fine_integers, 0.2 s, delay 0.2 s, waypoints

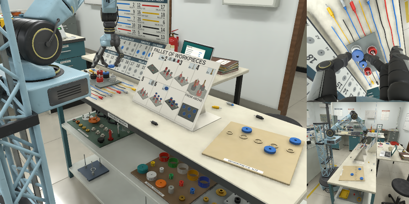R 665 379 131, -3 1 -100, -81 59 3, 34, tips 0 -30 176, 30 103 173, 0 28 178, -30 99 175. Base. Camera -310 -841 566, 68 62 -41, 67 -74 -1
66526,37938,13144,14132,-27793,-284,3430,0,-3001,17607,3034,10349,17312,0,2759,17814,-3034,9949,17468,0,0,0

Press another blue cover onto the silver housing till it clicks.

67696,39391,9961,13892,-28062,-264,1980,0,-2325,17439,3034,11047,16793,0,1988,17603,-3034,10094,17338,53,-9,-2
